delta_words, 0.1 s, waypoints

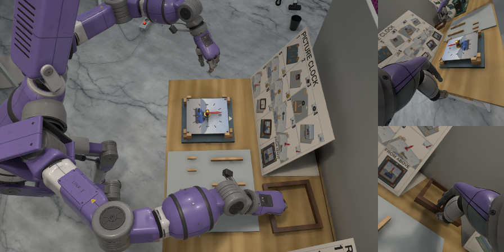R 209 985 283, 17 99 1, 98 -17 8, 8, tips 15 36 124, 24 59 125, 6 60 125, -10 43 56. L 32 966 820, 0 100 0, -64 1 77, 16, tips 15 -25 125, 15 -68 125, 6 -43 74, -10 -41 66. Base. Camera 1043, -3 86 50, 100 4 0

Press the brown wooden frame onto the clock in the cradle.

R right 0 tipaway 0 close 8t502513496i498492497m500492496r500499501 L right 0 close 1t500499500i500500500m500500500r500500499 B500501500
